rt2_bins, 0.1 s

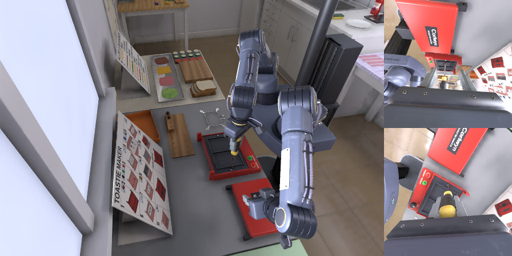R 378 266 1015, -1 0 -100, 82 57 -1, 29. L 388 484 1006, 0 -71 -71, 100 1 0, 56. Base. Camera 662 840 1691, -14 -71 -69, -98 20 -1

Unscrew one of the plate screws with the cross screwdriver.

0 128 128 128 128 128 134 254 128 128 128 128 128 128 125 128 128 128
